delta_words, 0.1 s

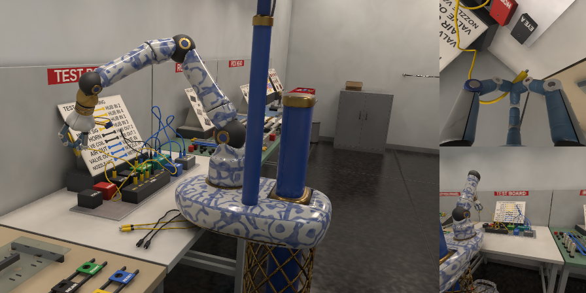R -482 353 1282, -35 90 27, -23 20 -95, 1, tips 0 -8 133, 6 3 129, -6 8 134. Base. Camera 597, 1 25 97, 100 -5 0

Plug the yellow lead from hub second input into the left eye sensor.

R right 2 down 33 away 19 tipaway 5 ccw 4 tipleft 6 close 1t500513490i490495492m516485483 B500500500
